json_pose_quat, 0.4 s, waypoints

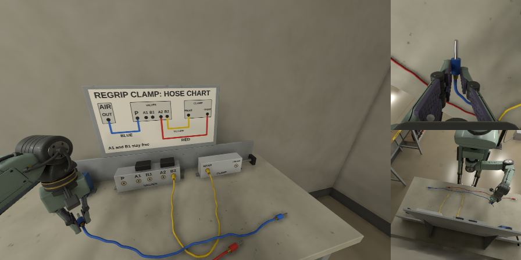R 592 252 101, -1 -2 -100, 63 -78 1, 14. Base. Camera 247 -22 499, 91 -22 -36, -24 -97 0
{"arm": {"position": [0.592, 0.252, 0.101], "rotation": [0.007, 0.943, 0.333, -0.006], "gripper": 0.014}, "base": [0.000, 0.000, 0.000]}

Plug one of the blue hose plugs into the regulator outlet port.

{"arm": {"position": [0.668, 0.361, 0.099], "rotation": [0.000, 0.995, 0.104, -0.001], "gripper": 0.000}}
